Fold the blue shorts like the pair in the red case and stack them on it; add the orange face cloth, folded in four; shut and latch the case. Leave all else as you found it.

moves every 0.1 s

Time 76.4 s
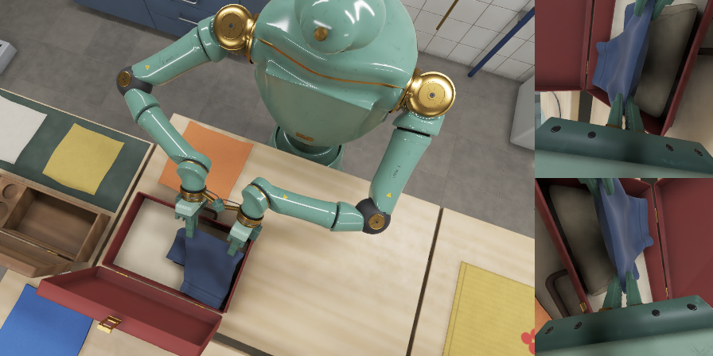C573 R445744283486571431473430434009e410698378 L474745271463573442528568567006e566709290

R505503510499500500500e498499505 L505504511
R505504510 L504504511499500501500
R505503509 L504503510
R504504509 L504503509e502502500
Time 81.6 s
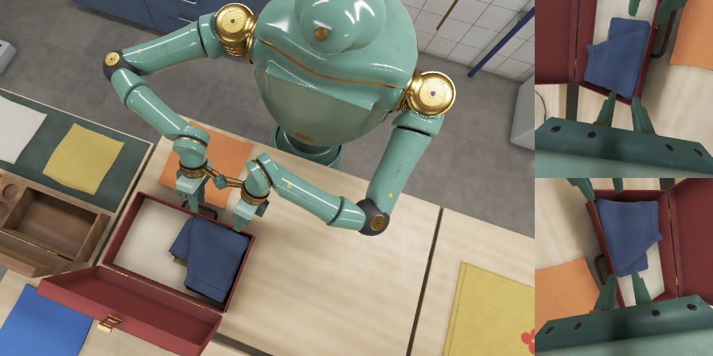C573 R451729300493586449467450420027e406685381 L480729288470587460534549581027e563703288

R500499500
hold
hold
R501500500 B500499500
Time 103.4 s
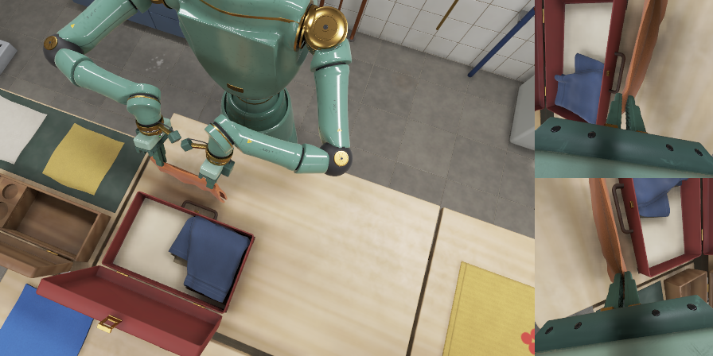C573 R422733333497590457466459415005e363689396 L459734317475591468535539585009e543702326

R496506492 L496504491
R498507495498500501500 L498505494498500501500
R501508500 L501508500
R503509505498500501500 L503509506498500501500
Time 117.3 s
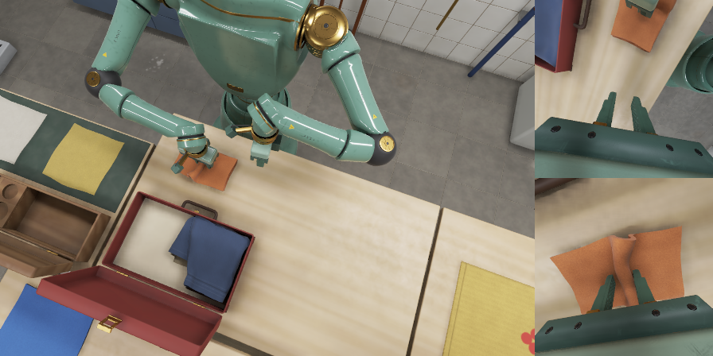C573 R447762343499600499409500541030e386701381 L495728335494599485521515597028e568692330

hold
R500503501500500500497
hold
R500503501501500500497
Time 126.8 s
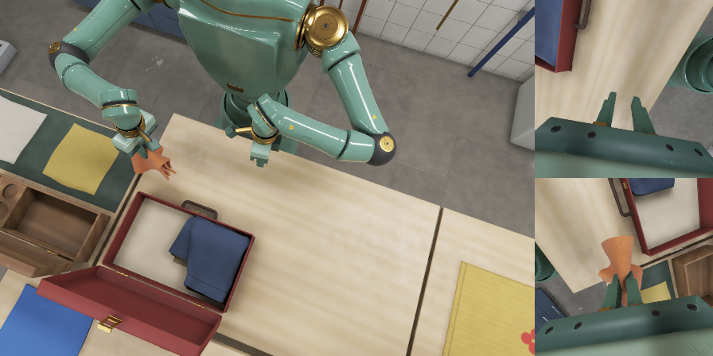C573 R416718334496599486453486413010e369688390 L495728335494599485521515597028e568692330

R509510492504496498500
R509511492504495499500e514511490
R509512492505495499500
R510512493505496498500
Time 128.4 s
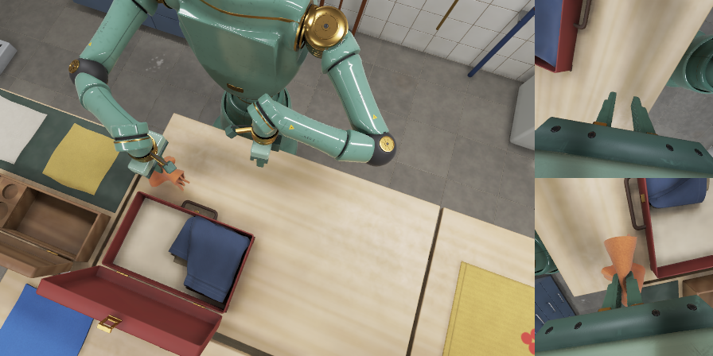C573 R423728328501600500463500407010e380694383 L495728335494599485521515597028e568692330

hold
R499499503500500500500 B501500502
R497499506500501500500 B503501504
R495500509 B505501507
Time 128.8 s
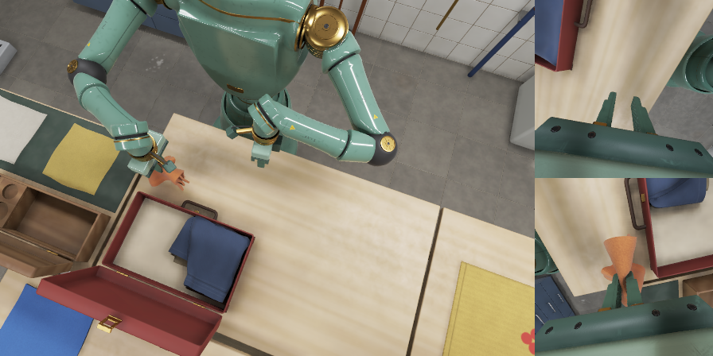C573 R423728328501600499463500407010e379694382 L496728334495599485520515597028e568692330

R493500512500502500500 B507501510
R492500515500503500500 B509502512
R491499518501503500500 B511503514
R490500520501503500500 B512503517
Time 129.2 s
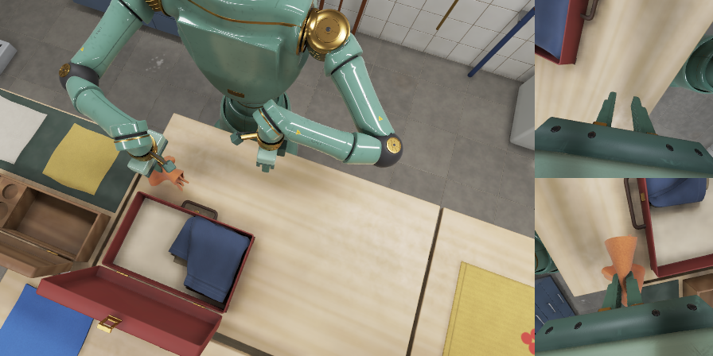C573 R423728328501600499462500407010e374693379 L500728330495599485516515598028e571692329

R488499522501503500500e483501516 B513503518
R487499525501503500500 B514503519
R487499525500504500500 B515503520
R487500525501504500500 B515504521
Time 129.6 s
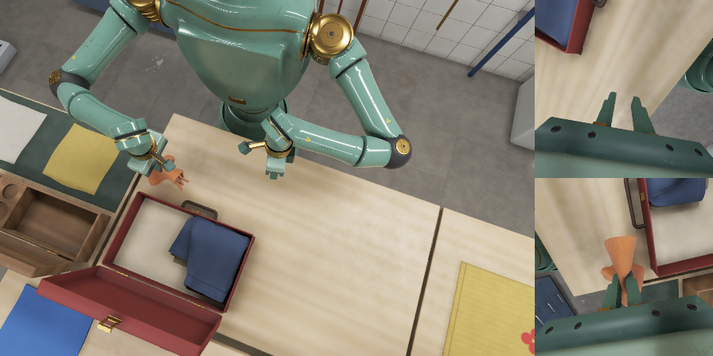C573 R423728329501600499462499407010e369693374 L505728325496599485510515598028e577692328

R487500525501504500500 B515504522
R487499526501504500500 B516504521
R486500526501504500500 B515504520
R487500524501504500500 B514503520
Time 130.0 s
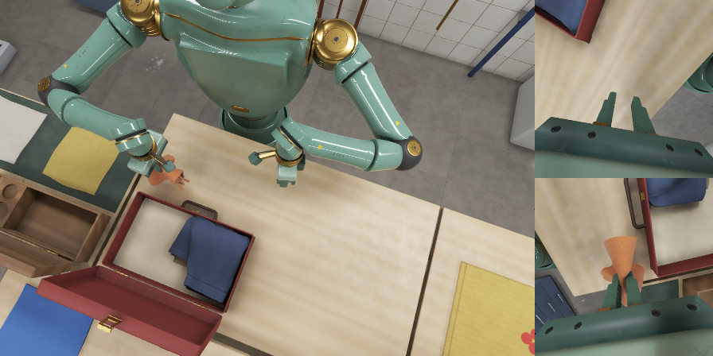C573 R423728328501600499462500407010e364692367 L512728319497599485504515599028e583692327

R489499523501503500500 B514503519
R489499521500503500500 B513503517
R491500518501503500500e489501515 B511502515
R492500516501503500500 B509502513
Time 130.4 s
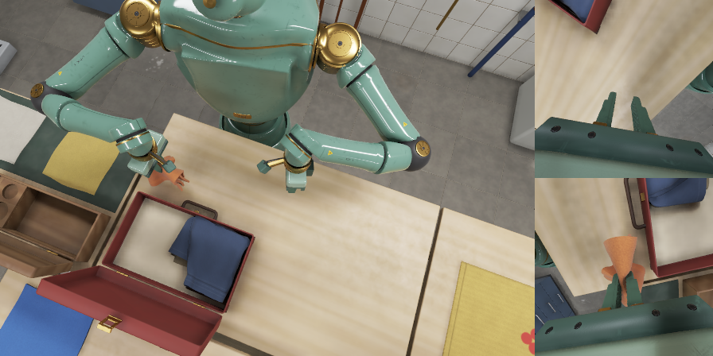C573 R423728328501600500462500407010e361691363 L517728315498599485499515599028e588692327

R493499513 B508502511
R495499510500501500500 B506502508
R497500507 B504501505
R498500504 B502500503
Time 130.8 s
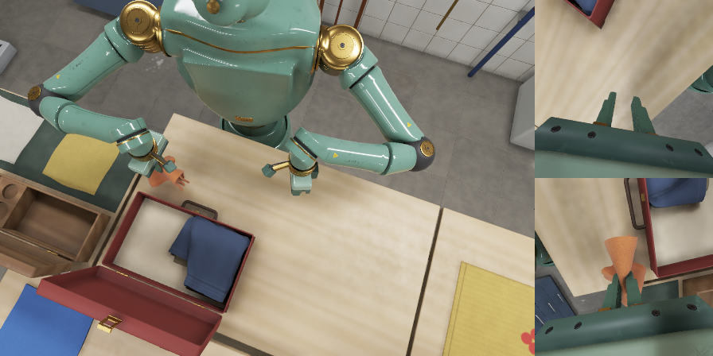C573 R423728328501600499462500407010e360690360 L519728313498599485497515599028e591692327

R499499502501500500500
hold
hold
hold
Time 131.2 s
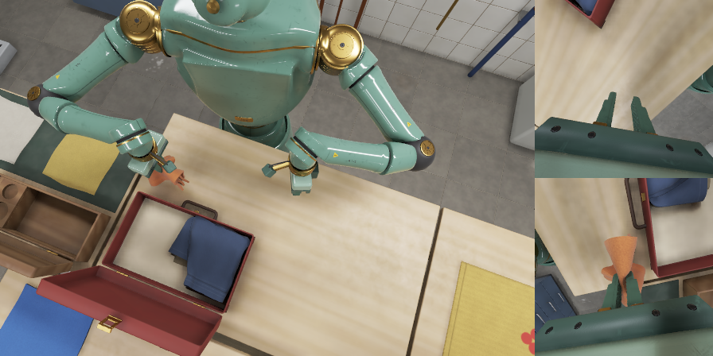C573 R423728328501600500462500407010e360690360 L520728314498599485496515599028e591692327

hold
hold
hold
hold
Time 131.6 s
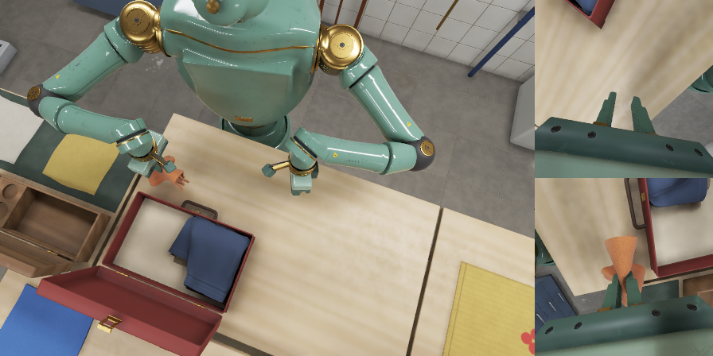C573 R423728328501600500462500407010e360690360 L519728314498599484496515599028e591692327

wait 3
R500500500
R499501496501500500500
R497502491502500499500
R495504488502500499500
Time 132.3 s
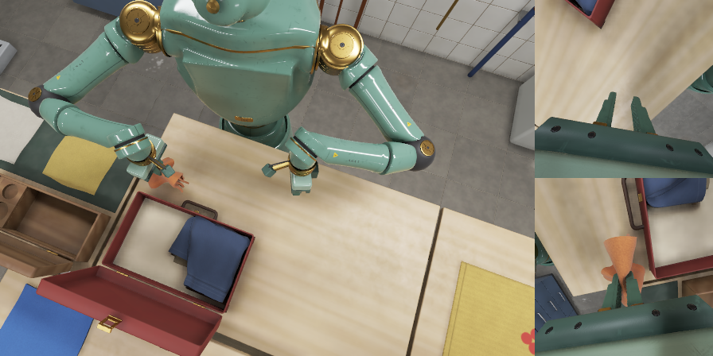C573 R422729326502600502462503407010e360691360 L519728314498599484496515599028e591692327

R494505487502500499500
R495506487502500499500
R496506488502500499500
R496506487503500499500
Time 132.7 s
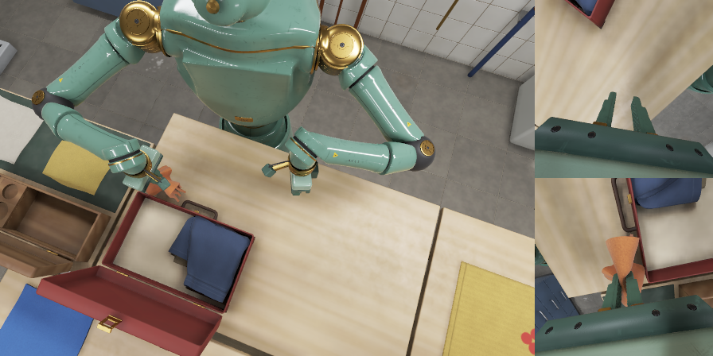C573 R420731320503600505462506408010e361693359 L519728314498599484496515599028e591692327

R495507485503499499500
R495509484503499498500
R495510485504500498500
R495510485504500499500
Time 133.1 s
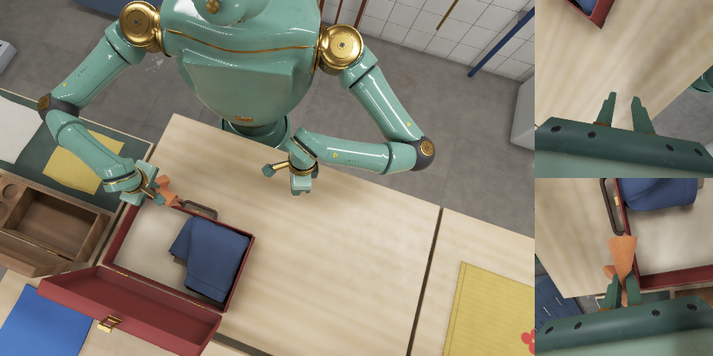C573 R418736313505599511463513408010e364695357 L519728314498599484496515599028e591692327

R495510484503500499500
R496509484503500498500e509510494
R495508485503500498500
R495507486503500499500
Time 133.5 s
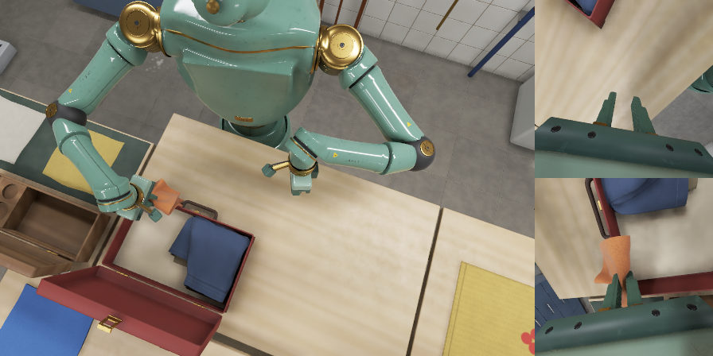C573 R415740306508598517463519409010e367699354 L519728314498599484496515599028e591692327

R496506486502500499500
R495505487502500499500
R494504488
R495503489501500500500
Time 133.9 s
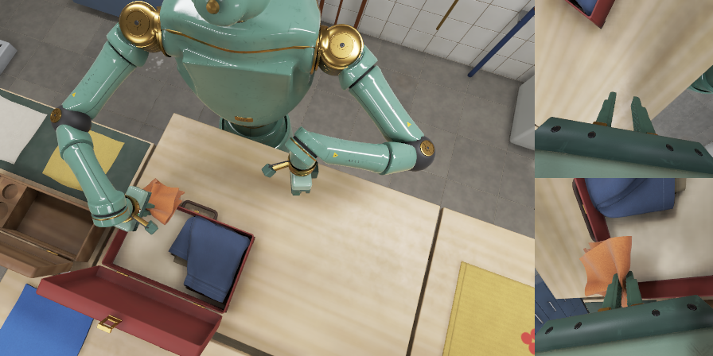C573 R413742300509598520464522409010e370699351 L519728314498599484496515599028e591692327

R496502490502500500500
R498501494
hold
hold
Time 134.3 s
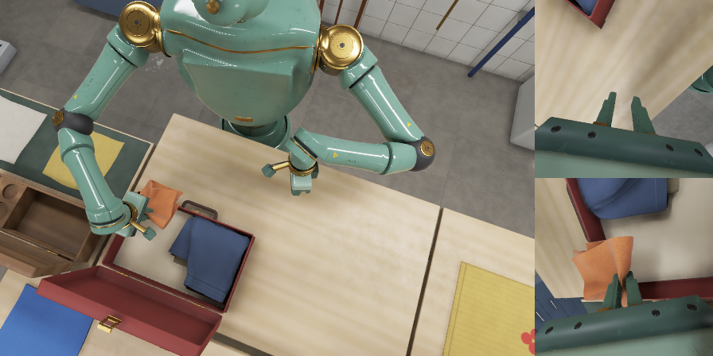C573 R412743298509597521464523410010e372699349 L519728314498599484496515599028e591692327

hold
hold
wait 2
R499501496500500499500
R497502492501500499500
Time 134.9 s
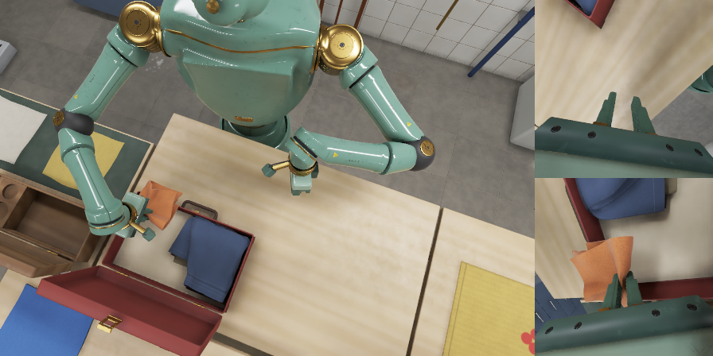C573 R412743296510597521464523410010e373699349 L519728314498599484496515599028e591692327

R496503490502500499500
R497503490502500499500
R497504489502500499500
R496504488502500499500
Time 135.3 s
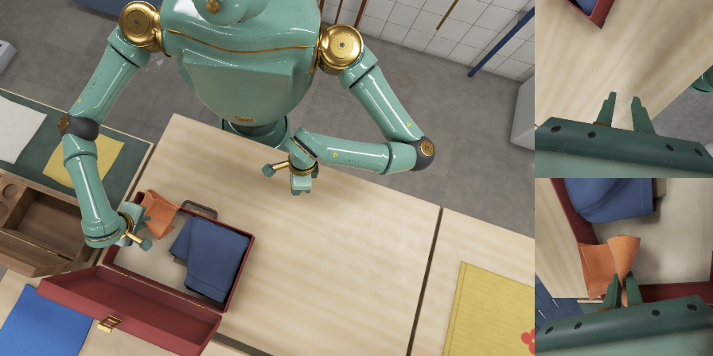C573 R410745292511596525464527411010e376700346 L519728314498599484496515599028e591692327

R495505487502500499500
R495506487502500499500
R496507488502500500500
R496507488502500500500
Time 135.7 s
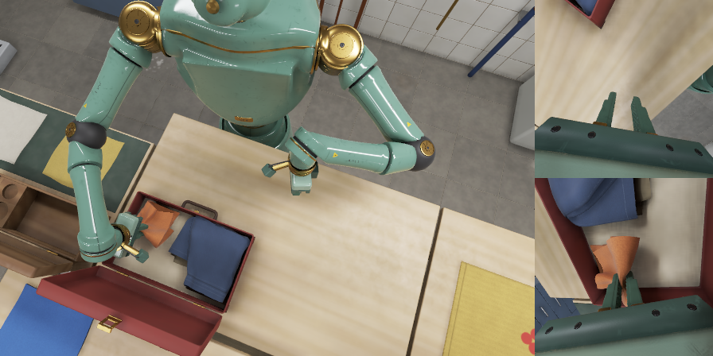C573 R408748286512595528464531412010e382699341 L519728314498599484496515599028e591692327

R496507487502500499500
R495507486502500499500
R495508487502500499500
R495509489
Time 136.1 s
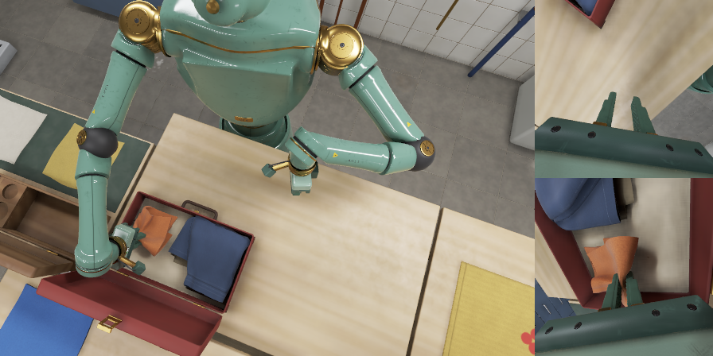C573 R406752280515594532465535413010e391698336 L519728314498599484496515599028e591692327

R495508489501500500500
R495506490501500500500
R497505492
R498504494500500500500
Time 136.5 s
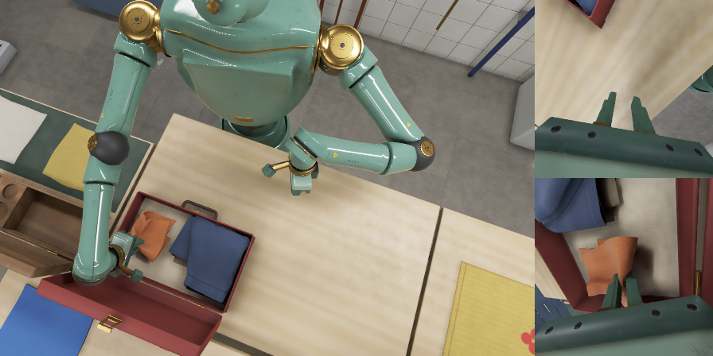C573 R404755276515593533465536414010e400694331 L519728314498599484496515599028e591692327

R499503497
hold
hold
hold
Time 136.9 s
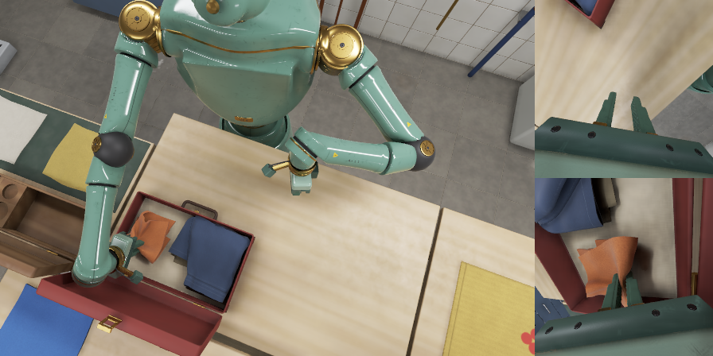C573 R404755275515593533465536414010e404692329 L519728314498599484496515599028e591692327

hold
R501499501500500500528
R501498502499500501500
hold
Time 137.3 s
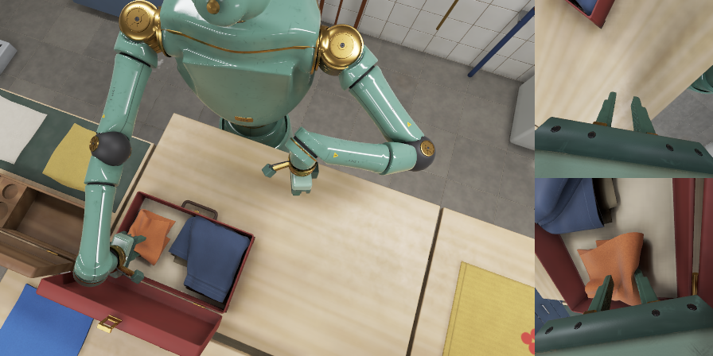C573 R404755276514594532465535413038e402694330 L520728314498599485496515599028e591692327

R500498502499500500500
R501495500497500501500
R500492499495500502500
R499487499494500502500
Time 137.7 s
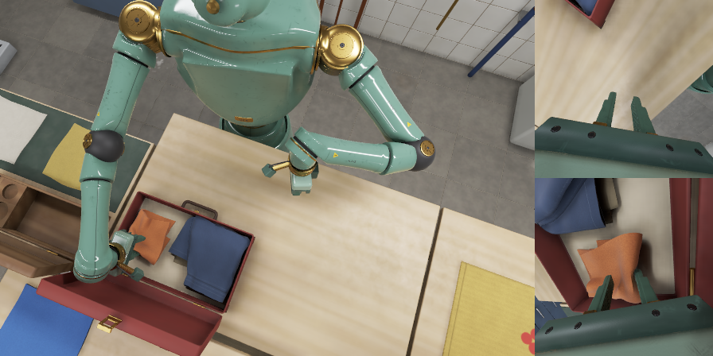C573 R404753275512596527464529411038e396697333 L519728314498599485496515599028e591692327

R499484498494500502500
R499483498494500502500e488502505
R500482497494501502500
R499484498495503503500
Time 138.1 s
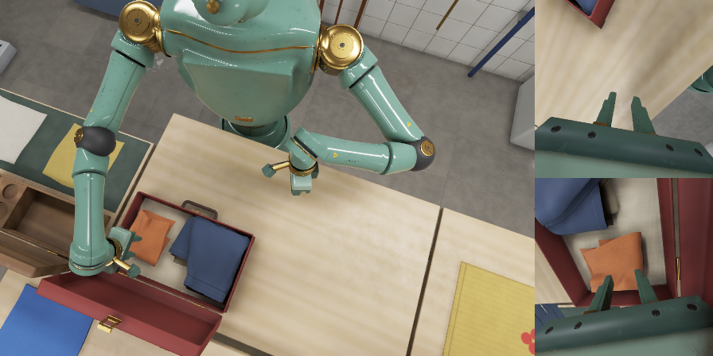C573 R404745274509598518462520409038e390697336 L519728314498599485496515599028e591692327

R499486500495506503500
R501488502495509502500
R503489505496511502500
R504489508497512503500
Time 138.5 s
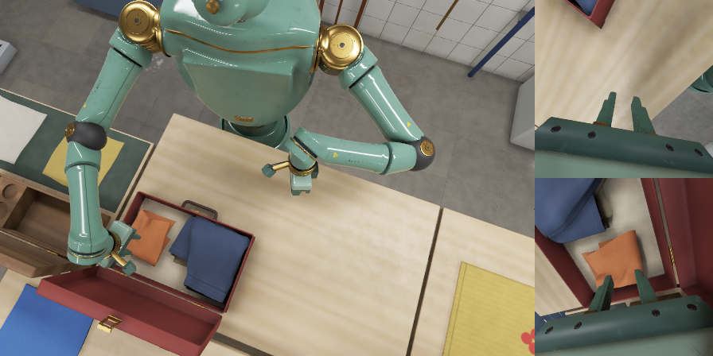C573 R405740275506599510449511415038e384697339 L519728314498599485496515599028e591692327

R505489510496512503500
R506489512496513503500
R507490514496513502500
R508491516496512502500
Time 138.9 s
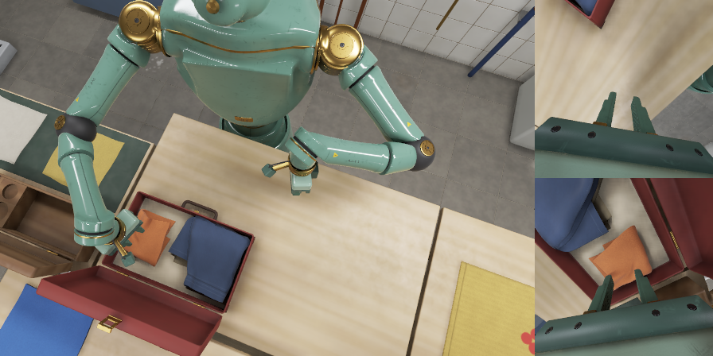C573 R407736281503600502433503426038e377696343 L519728314498599485496515599028e591692327

R509492517497511502500
R506495510499507501500
R502498504500503500500
hold
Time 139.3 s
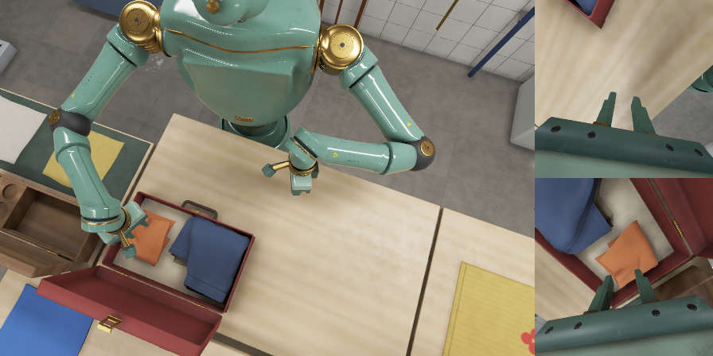C573 R409734284501600500427500432038e373694346 L520728314498599485496515599028e591692327

hold
R501500501498503500522
R501500503496507499500
R501500504496510499500
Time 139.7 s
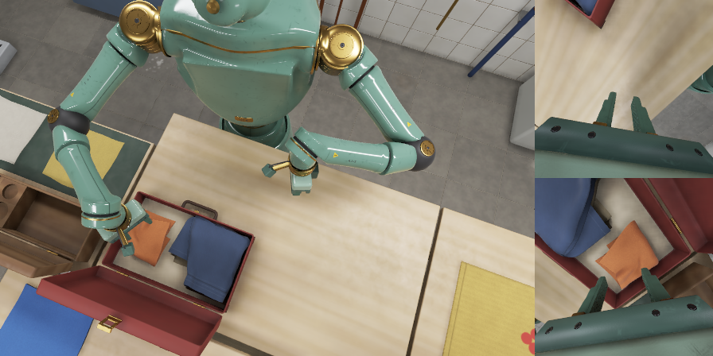C573 R410734285502600496422499438060e372695347 L519728314498599485496515599028e591692327

R501501504496511498500
R501503504495511498500
R501503504494512498500
R501503505494513498500e494508511
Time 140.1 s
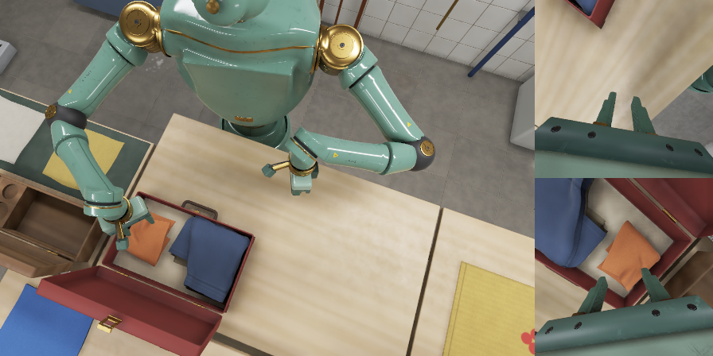C573 R410735287503599487412497453060e369697351 L519728314498599485496515599028e591692327

R502503505494514498500
R502504505493515498500
R502506505493515498500
R501507505493515498500
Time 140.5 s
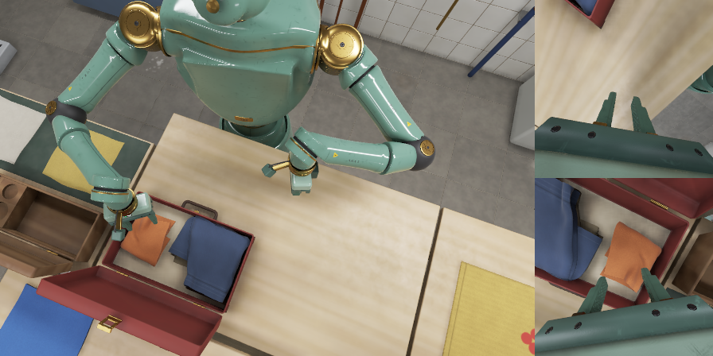C573 R411738289502597477403495474060e366700356 L519728314498599485496515599028e591692327

R501507505493515498500
R502507505493516498500
R502508506493516498500
R502509506492516498500
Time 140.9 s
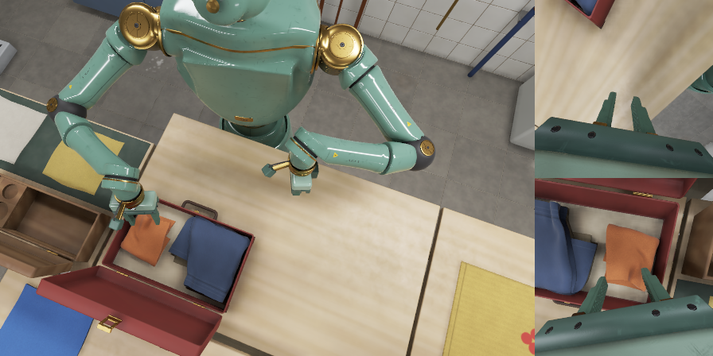C573 R412741291497594466400497499060e364703361 L519728314498599485496515599028e591692327

R502509506492516498500
R502508507492515498500
R502508507492513500500
R503510506492511501500
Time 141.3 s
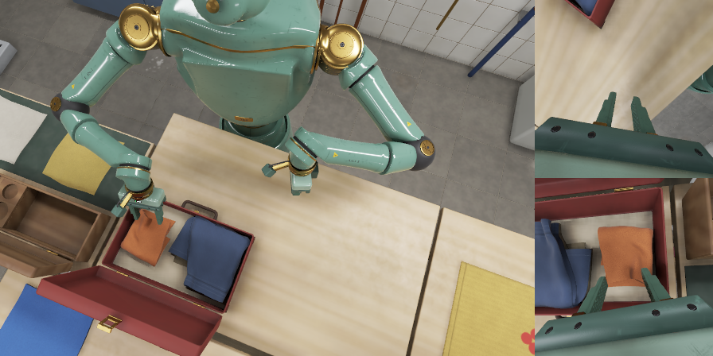C573 R412745294490589456402500521060e364706364 L519728314498599485496515599028e591692327

R503512506492509502500
R502513506492509502500
R501512505493508502500
R500512504494507502500
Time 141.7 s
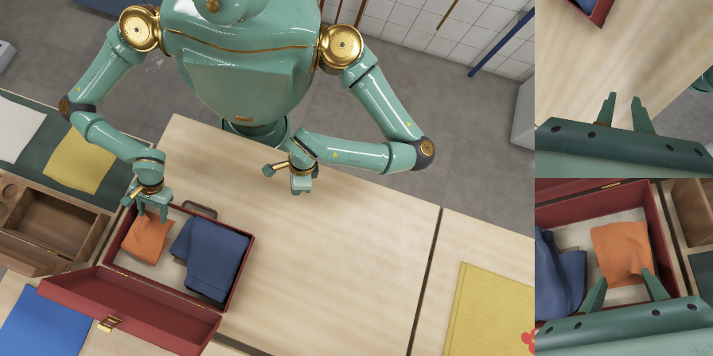C573 R413751296481584449406500534060e365711367 L519728314498599485496515599028e591692327

R500511503495505502500
R500511503497503501500
R500511502
R500510502
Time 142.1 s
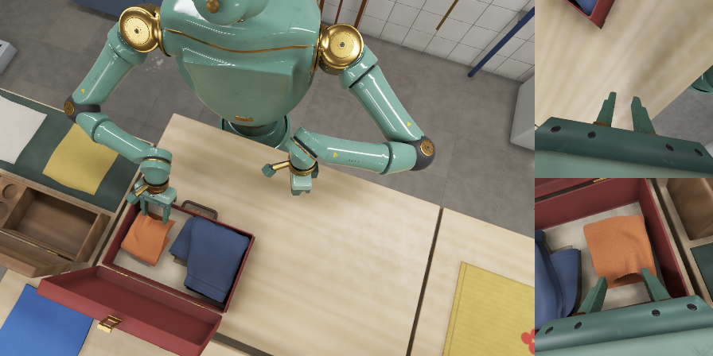C573 R413756297478581446407500538060e367715369 L519728314498599484496515599028e591692327

R500508502
R500507501
R500506500
R500504500
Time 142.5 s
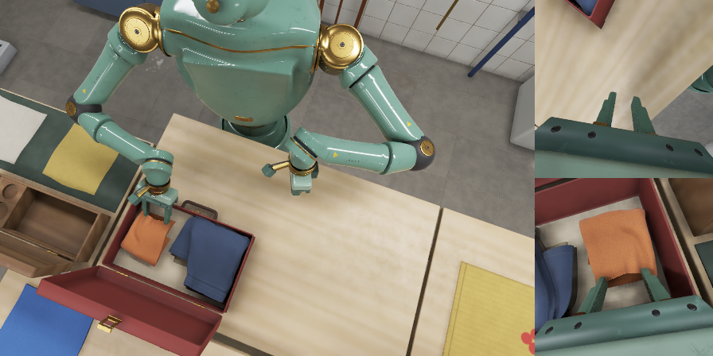C573 R413759297478581446407500538060e367716369 L519728314498599484496515599028e591692327

hold
hold
hold
R500499499
R499499498
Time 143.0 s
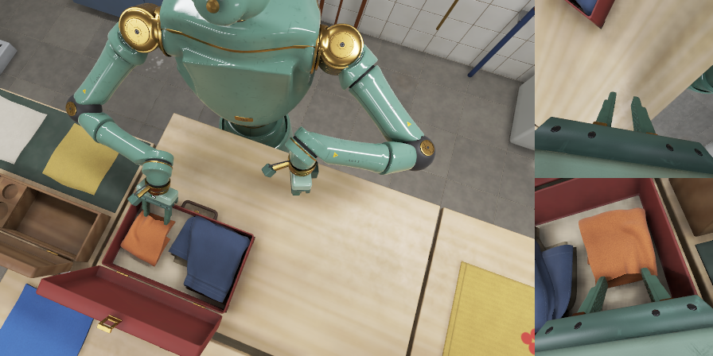C573 R413759297478581446407500537060e367716369 L519728314498599484496515599028e591692327

R499501498
R500503499
hold
R500501500
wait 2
R500502500
R500503500
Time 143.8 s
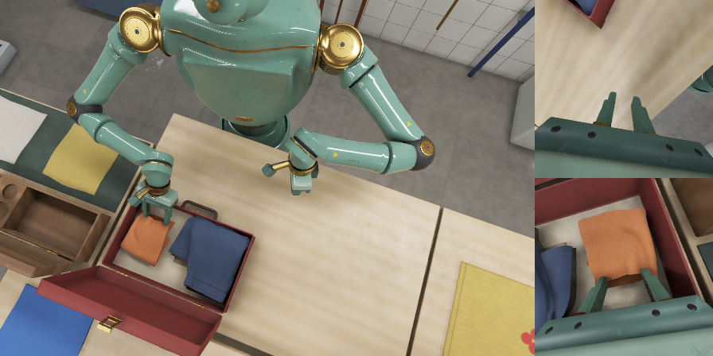C573 R413760296478581446407500538060e367716369 L519728314498599484496515599028e591692327

R500503500
hold
hold
R500503500501500500497
hold
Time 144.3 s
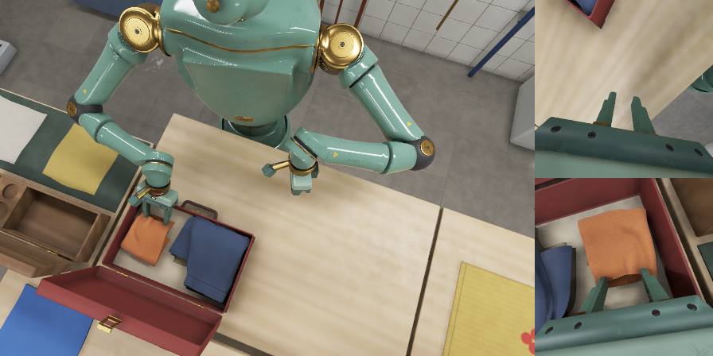C573 R413760296478581446407500538057e368716369 L520728314498599484496515599028e591692327

R500502500500500500497
hold
R500502500501500500497
hold
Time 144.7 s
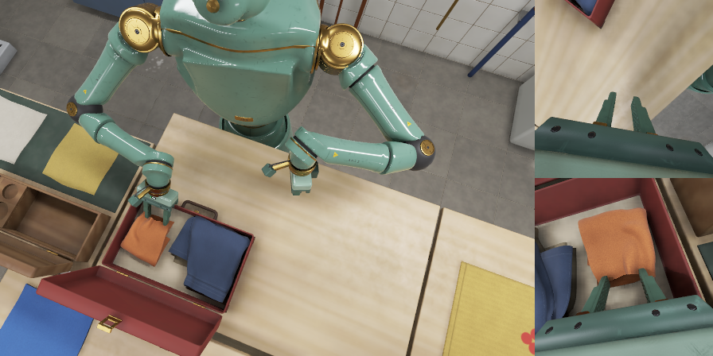C573 R413760296478581446407500538052e368716369 L520728314498599484496515599028e591692327

R500502500500500500497
hold
R499502501500500500497
hold
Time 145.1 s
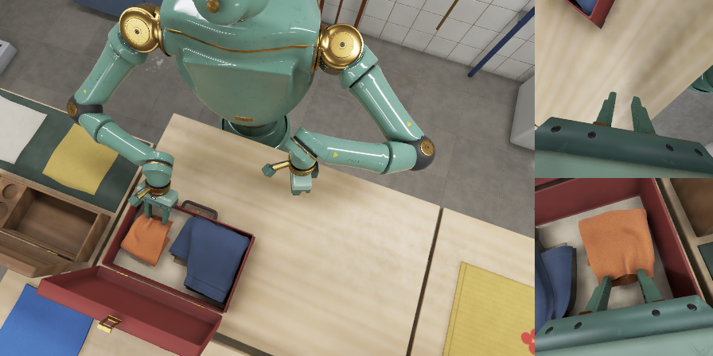C573 R413760296478581446407500537046e368716369 L520728314498599484496515599028e591692327

R500503501501500500497
hold
R500502500501500500497
hold
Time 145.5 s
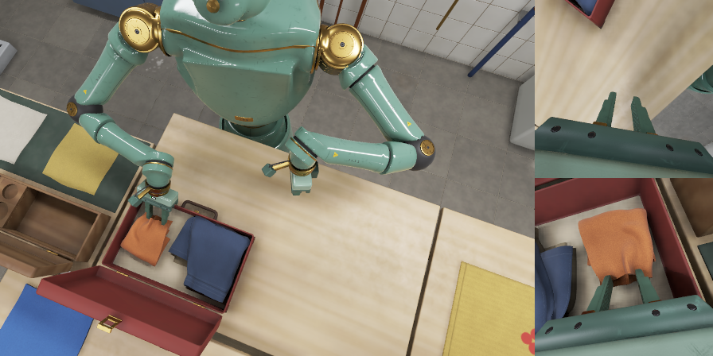C573 R413760296478581446407500538041e368716369 L520728314498599484496515599028e591692327

R500502501500500500497
hold
R500503501501500500497
hold
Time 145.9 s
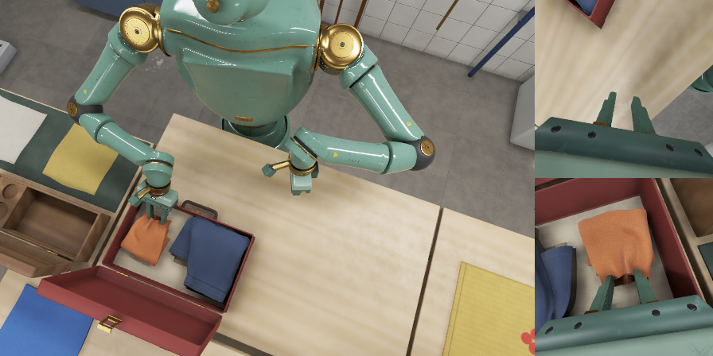C573 R413760296478581446407500538036e368717369 L520728314498599484496515599028e591692327

R500502501501500500497
hold
R500503500500500500497
hold
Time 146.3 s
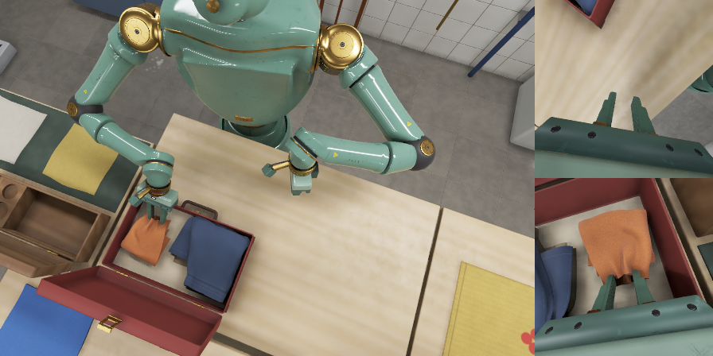C573 R413760296478581446407500538030e368717369 L520728314498599484496515599028e591692327

R500502501501500500497
hold
R500503501501500500497
hold
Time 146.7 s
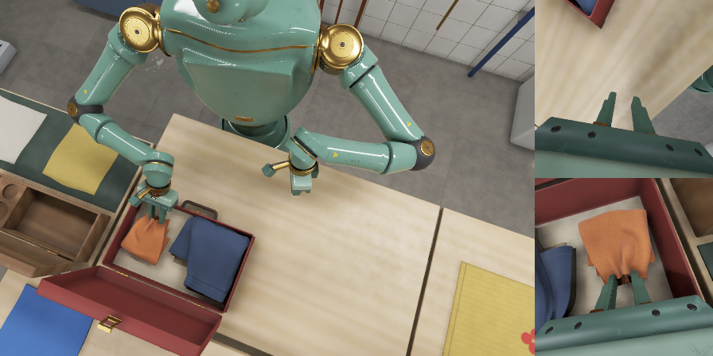C573 R413760296477581446407499538025e368717369 L520728314498599484496515599028e591692327

R500502501501500499497
hold
R500503500500500500497
hold
